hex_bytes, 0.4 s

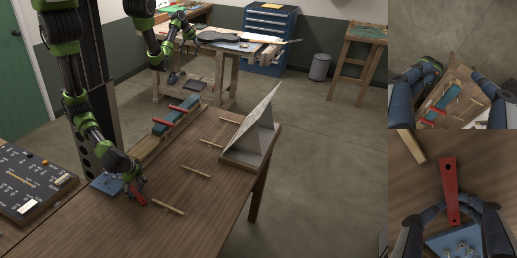R -235 908 825, 0 100 0, -78 0 -63, 18, tips 0 -18 144, 12 17 146, -12 18 146. L -19 640 1811, 0 100 0, 100 0 2, 71, tips 0 45 145, 12 -43 146, -12 -44 146. Base. Camera 1787, 1 57 82, 100 -2 0

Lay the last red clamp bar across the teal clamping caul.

7FC7FE786800800800F9C8007EF80A8008008008008008008008008008008008006F0800800800800800800800800800800800800
